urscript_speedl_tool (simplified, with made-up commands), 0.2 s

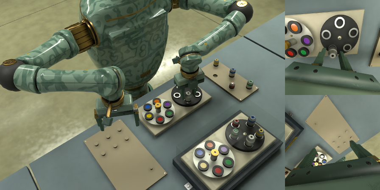R -138 722 524, 0 100 0, -99 0 -11, 108. L 123 839 745, 1 100 0, 95 -1 32, 42. Camera 1764, -6 74 67, 100 8 0

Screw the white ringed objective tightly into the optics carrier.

right: speedl(in_tool([0.000, 0.000, 0.000, 0.00, 0.00, 0.00]), a=5)
right: rq_move(5)
left: speedl(in_tool([0.002, 0.003, -0.002, -0.01, 0.01, -1.15]), a=5)
left: rq_move(157)
